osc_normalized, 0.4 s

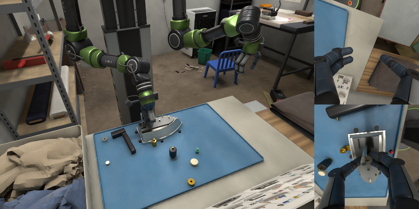R 381 -49 882, 3 4 -100, -100 1 -3, 13, tips 0 -16 144, 12 15 145, -12 14 145. L 381 422 1018, 0 0 -100, -20 98 0, 60, tips 0 39 137, 12 -38 138, -12 -38 138. Base. Camera 975 -220 1419, -76 26 -59, 36 93 -4

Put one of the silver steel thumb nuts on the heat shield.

[0.001, 0.000, 0.006, 0.000, 0.000, 0.000, 0.69, 0.000, -0.065, 0.015, 0.000, 0.067, 0.017, 0.000, 0.056, 0.011, -0.002, -0.001, 0.001, 0.000, 0.000, 0.000, 0.05, 0.000, 0.000, 0.000, 0.000, 0.000, 0.000, 0.000, 0.000, 0.000, 0.000, 0.000, 0.000]
